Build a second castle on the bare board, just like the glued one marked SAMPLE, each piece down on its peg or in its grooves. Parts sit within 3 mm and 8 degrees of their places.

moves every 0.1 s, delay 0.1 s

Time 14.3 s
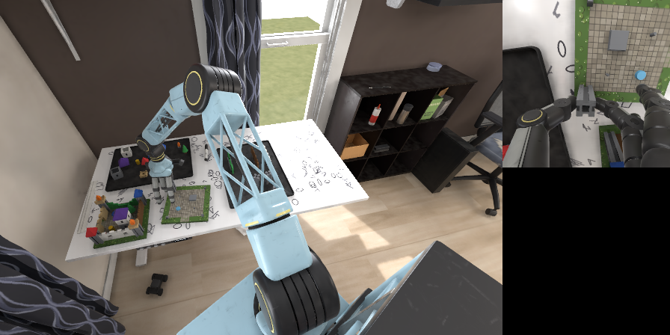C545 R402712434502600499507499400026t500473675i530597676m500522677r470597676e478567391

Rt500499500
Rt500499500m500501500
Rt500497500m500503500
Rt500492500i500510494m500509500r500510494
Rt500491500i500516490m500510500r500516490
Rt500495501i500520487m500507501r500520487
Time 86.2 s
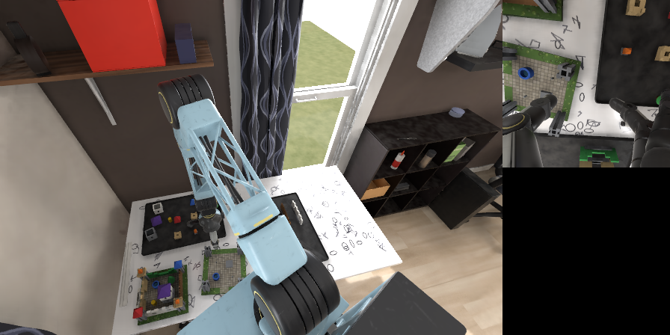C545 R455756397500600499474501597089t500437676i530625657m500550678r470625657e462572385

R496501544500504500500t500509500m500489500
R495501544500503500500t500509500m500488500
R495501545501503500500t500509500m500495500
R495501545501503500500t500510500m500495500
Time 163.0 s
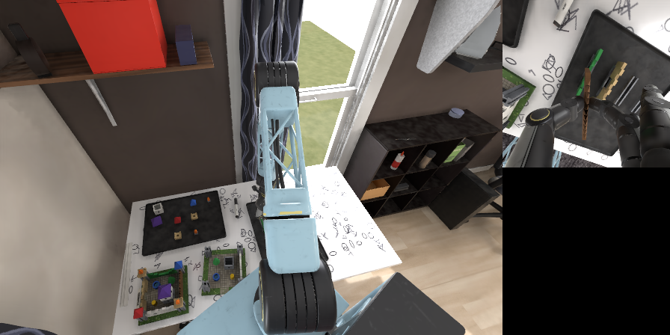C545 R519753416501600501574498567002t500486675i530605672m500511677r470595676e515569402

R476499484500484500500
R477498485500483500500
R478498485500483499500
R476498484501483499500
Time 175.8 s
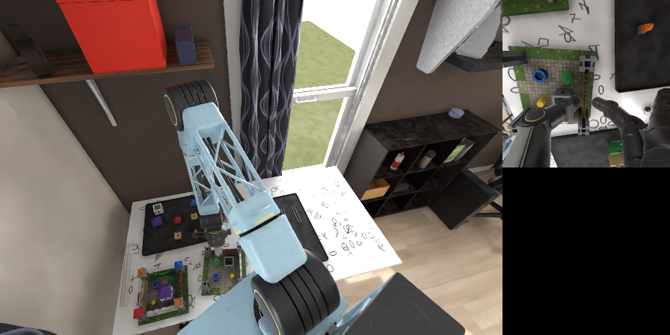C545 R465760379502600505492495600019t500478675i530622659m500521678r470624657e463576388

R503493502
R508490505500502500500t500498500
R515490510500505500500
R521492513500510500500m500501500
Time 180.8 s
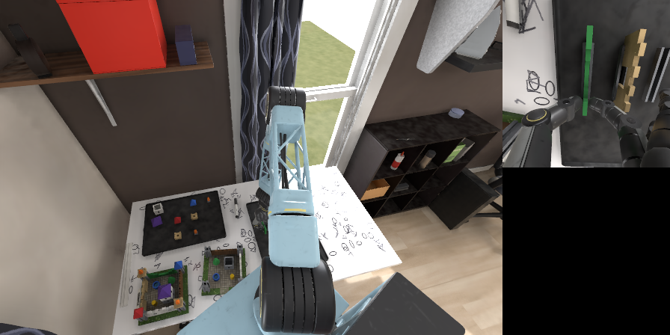C545 R521775413500600500597500526009t500482675i530624658m500514677r470622660e528590411

Rt500500501i500501499m500501502
Rt500503501m500498502
Rt500504500
Rt500505500m500494500
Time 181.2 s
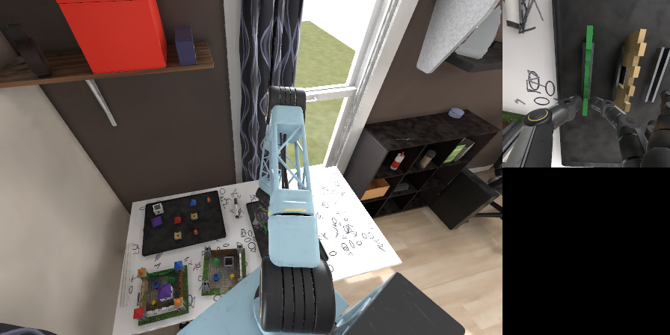C545 R521775413500600500597500526007t500483676i530624657m500514679r470623659e528590411

Rt500501500m500497499
Rt500507497i500497503m500487494r500500499
Rt500514493i500494505m500477488r500497503
Rt500519491i500493506m500472485r500493505
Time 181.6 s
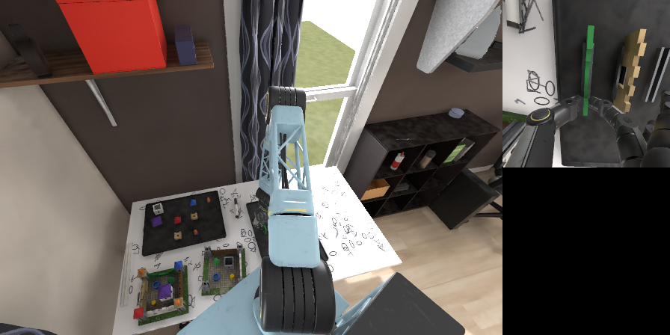C545 R521775413500600500597500526002t500485676i530622659m500511678r470620662e528590410

Ri500492506r500493506
Ri500492506m500472485r500492506
Ri500492506r500492505
Ri500492505r500493505
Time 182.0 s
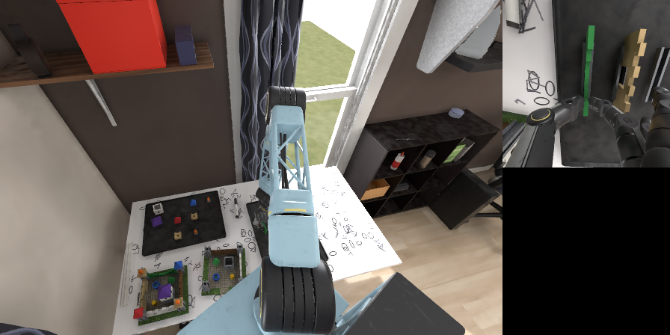C545 R521775413500600500597500526002t500486675i530612667m500511678r470610669e528590410

Ri500492505r500494504
R500499500i500492505r500494503
R500495500i500492505r500498501
R499490500i500492504r500498501
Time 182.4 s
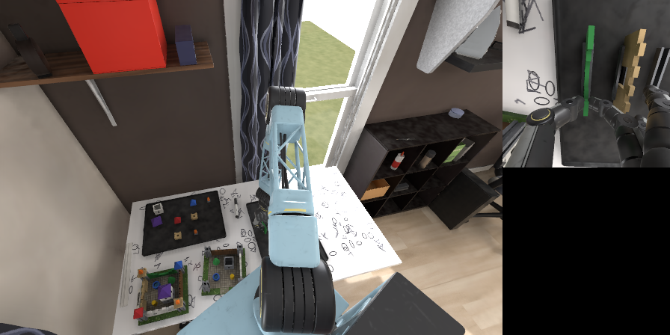C545 R521774413500600500597500526002t500486675i530602673m500511678r470603673e527590410

R499482499501500500500i500495502r500496502
R499476499503501499500i500497501r500497502
R499470497505501498500i500497501r500497501
R497466495505501498500
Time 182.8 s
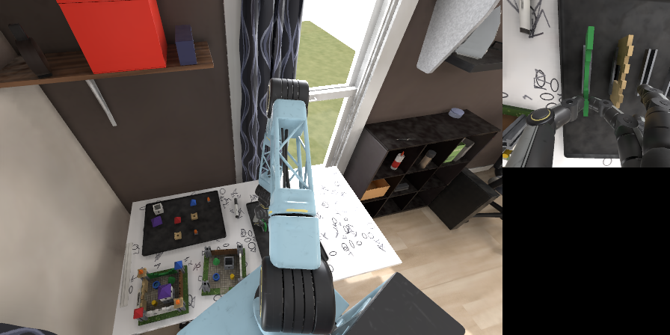C545 R520765413502600504597497525001t500486675i530596675m500511678r470600674e529580407

R496468495505501498500
R494473495504501499500r500497501
R495480495r500496502
R497487496
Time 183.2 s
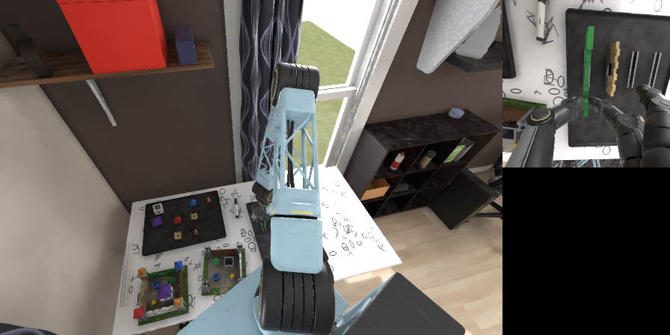C545 R518753411504599510597494523001t500486675i530595676m500511678r470597675e531569402

R499494498500500500500
R500498499
hold
hold
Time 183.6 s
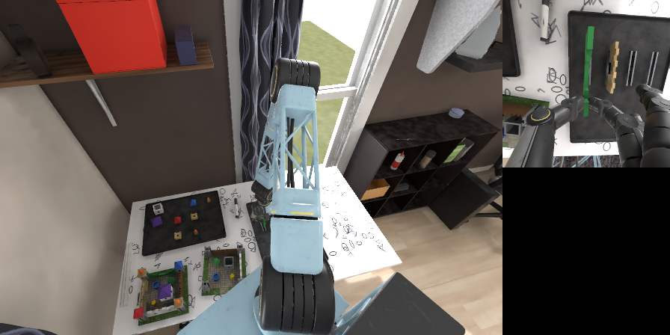C545 R518751410504599510597494523001t500486675i530595676m500511678r470595676e530567401

hold
R497500498
R494500494e502501501
R489499490
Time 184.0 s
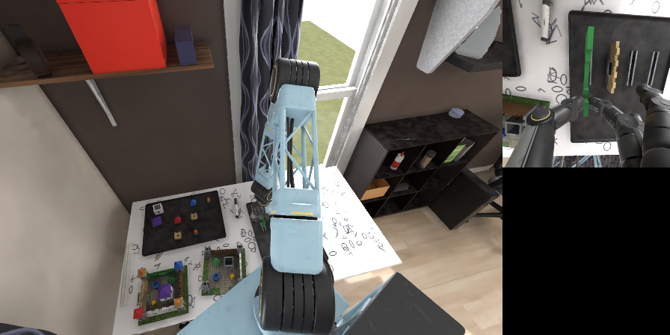C545 R517751409504599509597494523001t500486675i530595676m500511678r470595676e530568401

R486499487
R480499482500501500500
R476499477
R472499473500502500500
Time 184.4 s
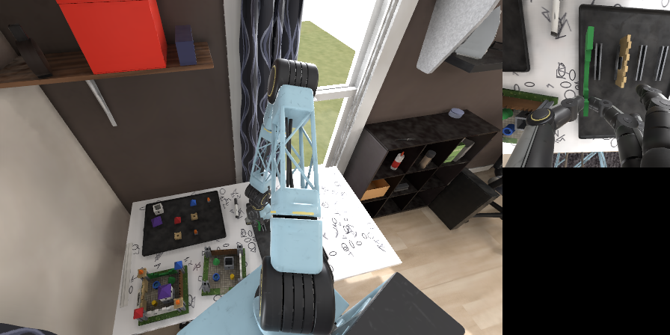C545 R509751402504599510597494522001t500486675i530595676m500511678r470595676e528568402

R469499470499503500500
R467499469499503499500
R466499468499503499500e478507503
R466499468498503500500
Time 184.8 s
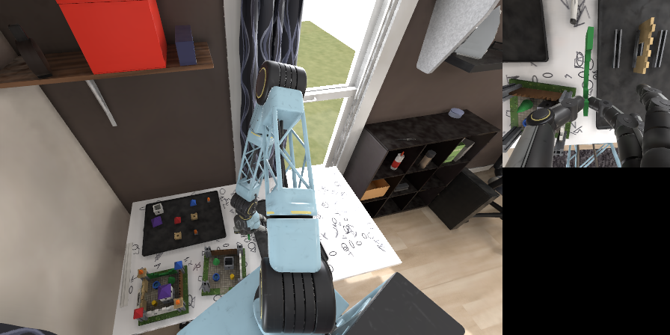C545 R495750388505600508598493518001t500486675i530595676m500511678r470595676e520571403

R467499468498503500500
R467499468499503500500
R465499468499503500500
R465498468499503500500
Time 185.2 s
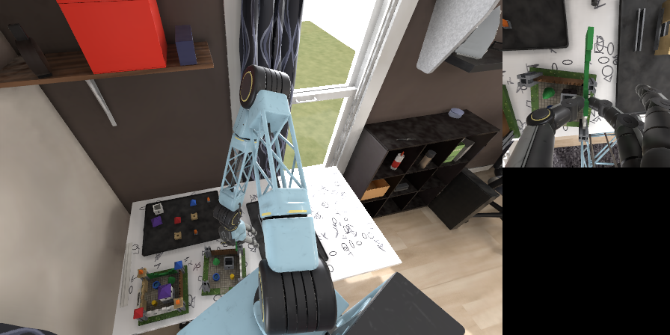C545 R481750375506600506599493513001t500486675i530595676m500511678r470595676e508575404

R466499467499503500500
R466499468499503500500e470512499
R466499469499503500500
R467499470
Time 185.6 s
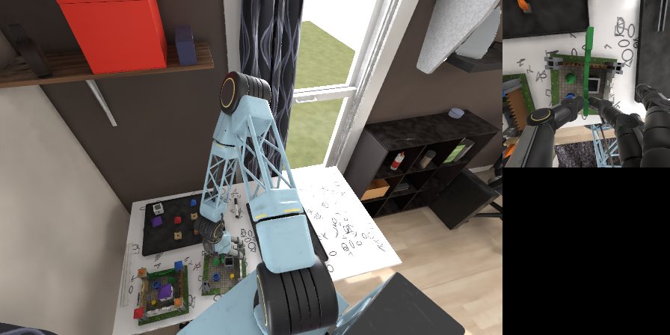C545 R466750361507600505599493509001t500486675i530595676m500511678r470595676e494580403

R469500470499501500500
R473503474e473513496
R477506478
R483508484
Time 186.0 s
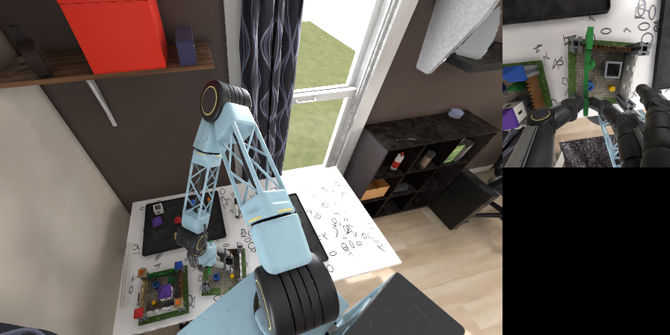C545 R454751349507600504599493508001t500486675i530595676m500511678r470595676e481585401

R488509488
R494508493
R498507498
R500504500
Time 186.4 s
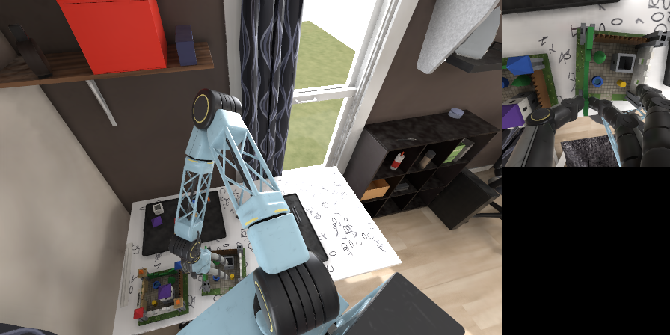C545 R451755346507600504599493508001t500486675i530595676m500511678r470595676e477590401

hold
hold
hold
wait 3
R500501500500501500500
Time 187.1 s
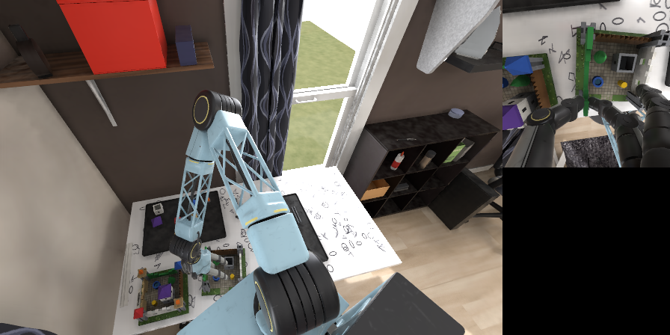C545 R451755346507600504599493508001t500486675i530595676m500511678r470595676e477590401

hold
R500501501
R500501501
R500502500
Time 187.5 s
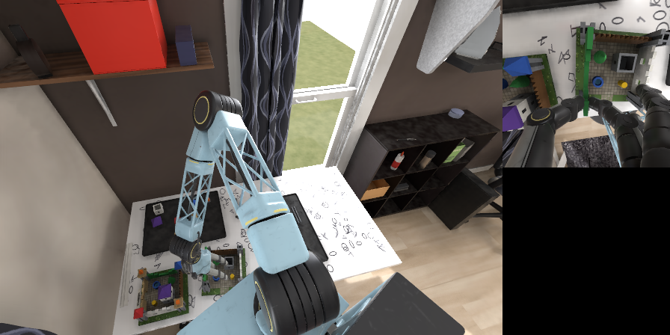C545 R451755346507600504600493507001t500486675i530595676m500511678r470595676e477591401

hold
R500501500
R500502500
R500502500
